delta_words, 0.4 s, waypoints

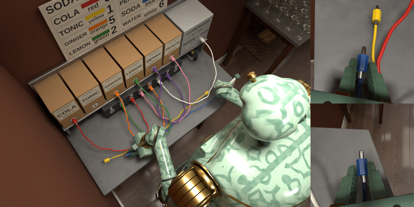R 422 1160 656, 36 77 53, 83 0 -56, 18. L -94 1172 283, -60 77 -22, -34 0 94, 18. Base. Camera 1212, 2 90 43, 100 -2 0

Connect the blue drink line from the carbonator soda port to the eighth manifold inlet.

R left 1 up 72 near 25 ccw 14 close 17 L right 31 up 41 near 27 cw 7 close 18 B500500500
